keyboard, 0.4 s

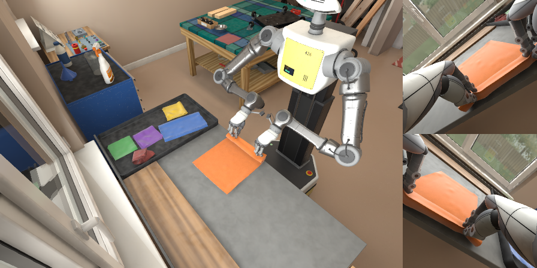R 132 1012 960, -14 98 -11, -79 -18 -59, 0, tips 16 38 136, 26 52 135, 7 54 136, -11 51 131. L 243 1012 824, -14 98 -10, 79 18 59, 2, tips 16 -37 136, 26 -54 136, 7 -56 136, -11 -51 131. Base. Camera 1061, -5 72 70, 100 7 0

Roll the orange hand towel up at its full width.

R> a11 r3 s8 i8 l11 L> a9 r2 s8 i8 l10 x2 thumb 0 -1 1 middle 0 1 -1
